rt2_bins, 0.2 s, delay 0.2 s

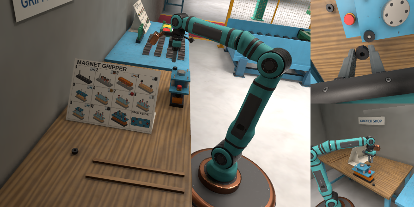R 400 -338 208, 1 0 -100, 9 100 0, 26. Base. Camera 623 1075 745, -9 -85 -52, -99 4 11

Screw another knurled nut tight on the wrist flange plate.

0 107 136 133 128 129 153 254 128 128 128
